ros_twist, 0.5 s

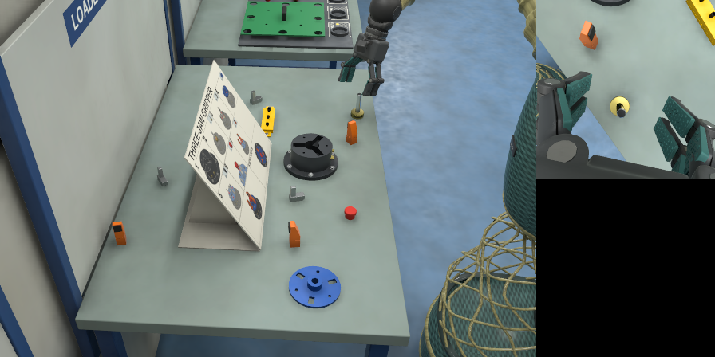R 610 -231 112, 22 26 -94, 74 -67 -1, 92. Base. Camera 570 1237 944, 16 -76 -63, -98 -20 0

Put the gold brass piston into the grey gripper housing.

twist: {linear: {x: -0.002, y: -0.007, z: -0.079}, angular: {x: -0.01, y: 0.00, z: 0.00}}
gripper: {position: 0.030}
cmd_vel: {linear: {x: 0.000, y: 0.000}, angular: {z: 0.000}}
